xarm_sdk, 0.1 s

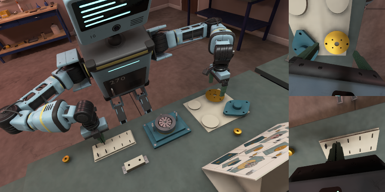R 377 -234 45, 0 0 -100, 0 100 0, 2. L 384 421 78, 0 0 -100, -98 22 0, 110. Base. Camera 883 -104 676, -72 18 -67, 37 91 -16
right.set_servo_cartesian([376.8, -234.4, 44.7, 179.8, -0.1, 180.0])
right.set_gripper_position(15)
left.set_servo_cartesian([384.0, 420.8, 78.3, -179.9, -0.1, -102.5])
left.set_gripper_position(850)
base.move(0.0, 0.0, 0.0)

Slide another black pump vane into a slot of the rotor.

right.set_servo_cartesian([377.2, -229.3, 70.6, 179.8, -0.1, 180.2])
right.set_gripper_position(0)
left.set_servo_cartesian([384.0, 420.6, 78.4, -179.9, -0.1, -102.5])
